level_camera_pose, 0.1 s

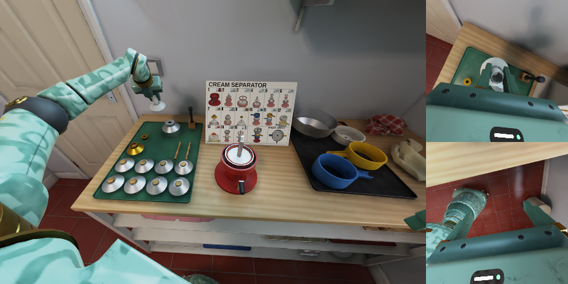R 441 293 90, 0 100 0, 100 0 -2, 110. L -277 309 639, -7 84 54, 99 -2 15, 25. Base. Head 23 43. Camera 509, 0 68 73, 100 0 0
R610573272500600500600500498110 L431577410493584554599498515025 B500500500 E500500

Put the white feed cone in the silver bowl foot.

L437567399485585550595499531022
